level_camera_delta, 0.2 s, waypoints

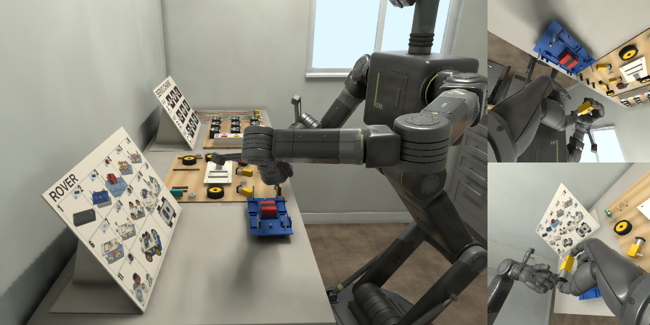R 84 352 962, -11 2 -99, -96 26 11, 38, tips 15 12 124, 15 84 126, 6 45 62, -10 43 56, -22 42 51. L 73 350 890, 15 0 99, -26 -96 4, 18, tips 15 -24 124, 15 -70 125, 6 -44 75, -10 -40 66, -21 -39 60. Base. Camera 551, 0 38 93, 100 0 0

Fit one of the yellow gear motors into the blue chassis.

R498501495497504501485t501509500i501490499m500500500r500499500l501499500 L500501499500500501501t500500500i500500500m500499500r500500500l500499500 B500500500
